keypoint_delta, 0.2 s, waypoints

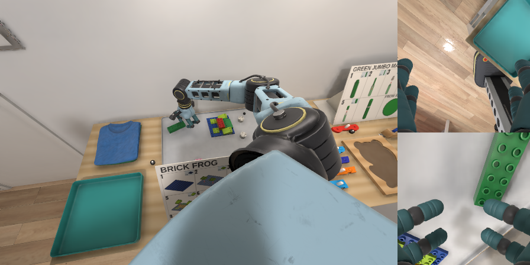R -60 633 502, 2 100 1, -72 1 70, 37, tips 19 -27 111, 19 27 111, -19 27 111, -19 -26 111. L -527 306 -56, 0 100 0, 67 0 74, 112, tips 19 66 131, 19 -66 131, -19 -66 131, -19 66 131. Base. Head -48 55. Camera 676, 0 82 57, 100 0 0

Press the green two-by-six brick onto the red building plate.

R454506496488500487505499512t500499500i500500500m500501500r500500500 L500500500500500500500500500 B500500500
